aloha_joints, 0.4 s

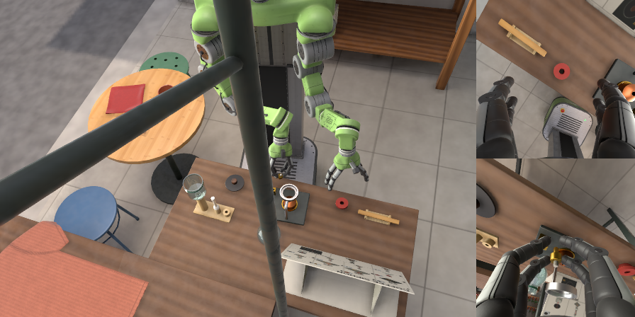R joints -54 -15 44 89 113 130 68, 396 86 835, 41 -2 -91, -33 93 -17, 12, tips 19 -14 147, 18 14 147, -18 16 147, -18 -16 147. L joints 25 -25 60 92 125 145 -149, 434 357 881, 25 8 -97, 39 -92 2, 126, tips 18 74 147, 18 -74 147, -18 -74 147, -18 74 147. Torso joints 657. Base. Camera 1244 255 2273, -52 -21 -83, -18 98 -13
[0.443, -0.438, 1.044, 1.598, 2.174, 2.523, -2.592, 1.00, 0.018, 0.074, 0.147, 0.018, -0.074, 0.147, -0.018, -0.074, 0.147, -0.018, 0.074, 0.147, -0.935, -0.256, 0.773, 1.547, 1.964, 2.267, 1.183, 0.10, 0.019, -0.014, 0.147, 0.018, 0.014, 0.147, -0.018, 0.016, 0.147, -0.018, -0.016, 0.147, 0.657, 0.000, 0.000, 0.000]

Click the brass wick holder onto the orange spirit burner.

[0.444, -0.439, 1.044, 1.598, 2.174, 2.523, -2.592, 1.00, 0.018, 0.074, 0.147, 0.018, -0.074, 0.147, -0.018, -0.074, 0.147, -0.018, 0.074, 0.147, -0.871, -0.108, 0.596, 1.541, 2.198, 1.994, 1.441, 0.10, 0.018, -0.014, 0.147, 0.018, 0.014, 0.146, -0.018, -0.007, 0.137, -0.018, 0.007, 0.137, 0.657, 0.000, 0.000, 0.000]
